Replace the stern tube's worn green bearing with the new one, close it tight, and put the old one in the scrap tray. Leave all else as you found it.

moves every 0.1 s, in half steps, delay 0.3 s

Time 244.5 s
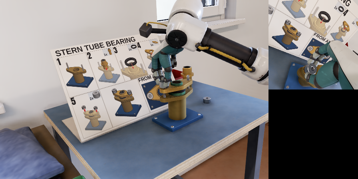C520 R517558422500600499459501591019t516528624i524562625m507563626r490542556l478542551e595544375

R500496498500460502500
R500494498500460502500
R500496500500460500500
R500496500500460500500
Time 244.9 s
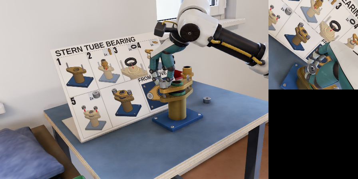C520 R517558422501600500434501575019t516528624i524562625m507563626r490543556l478542551e602544383

R500494500500460500500
R500494500498460500500
R500494500498460500500
R500494500500460500500
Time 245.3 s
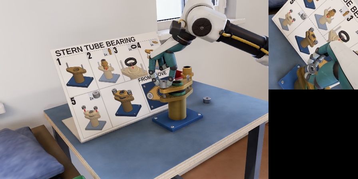C520 R517558422500600500415501553019t517528624i524562625m507563626r490543556l478542551e610541393

R500494498500460502500
R500494498500460502500t498517495
R500494500500460500500
R498494500500460500500
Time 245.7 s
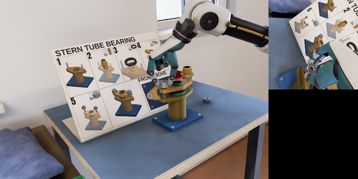C520 R517558422501600499405501530019t517528624i524562625m507563626r490543556l478542551e616534406

R498494500500460500500
R500494500500460500500
R500494500500460500500
R500494500500460500500
